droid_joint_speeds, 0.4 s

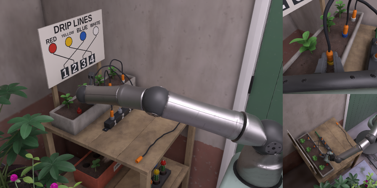R joints -27 70 -45 54 -20 45 88, 821 -64 108, 43 -74 -52, -87 -50 0, 15. Torso joints 529. Base. Camera 41 819 790, 44 -75 -50, -86 -51 1

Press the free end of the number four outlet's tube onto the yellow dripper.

[0.00, 0.04, 0.00, 0.00, 0.00, -0.02, 0.03, 1.00, -0.001, 0.000, 0.000, 0.000]
